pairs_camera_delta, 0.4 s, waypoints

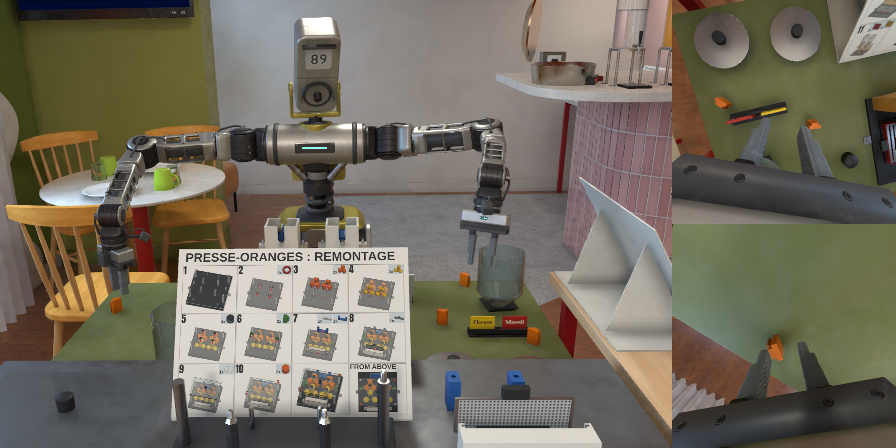R -594 176 1695, 1 95 31, 76 20 -62, 35. L 353 91 1508, -11 99 8, -89 -13 44, 36. Base. Camera 762, -2 -95 -31

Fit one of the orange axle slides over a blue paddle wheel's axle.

R: position x=-20 y=+3 z=+4 rotation rx=+0.3 ry=-6.2 rz=-2.7 | L: position x=+53 y=+52 z=-13 rotation rx=-6.4 ry=-26.4 rz=-7.9 | base forward=+0 left=+0 turn_left=+0.0
